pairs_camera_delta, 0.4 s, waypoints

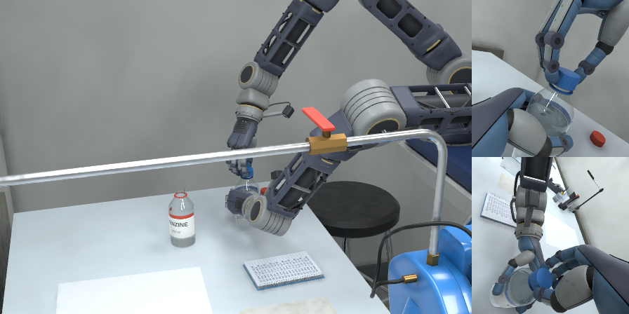R 22 29 1615, 3 92 38, -45 35 -82, 18, tips 11 24 104, 22 57 105, 3 52 105, -10 49 102. L 33 94 1657, 31 -4 95, 95 11 -31, 37, tips 13 -14 104, 18 -63 105, 4 -65 105, -10 -69 102. Camera 787, -2 -92 -38

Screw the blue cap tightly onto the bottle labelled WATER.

R: position x=+1 y=+0 z=-1 rotation rx=+0.2 ry=+6.2 rz=+2.6 grip=-16 thumb thumb_x=+8 thumb_y=+34 thumb_z=-17 index index_x=-5 index_y=-24 index_z=-10 middle middle_x=+1 middle_y=-12 middle_z=-5 ring ring_x=+0 ring_y=+1 ring_z=+0 | L: position x=+1 y=+4 z=+1 rotation rx=-0.5 ry=-0.5 rz=-0.3 grip=-15 thumb thumb_x=+0 thumb_y=-36 thumb_z=-12 index index_x=-2 index_y=+18 index_z=-4 middle middle_x=+0 middle_y=+11 middle_z=-3 ring ring_x=+0 ring_y=+7 ring_z=-1
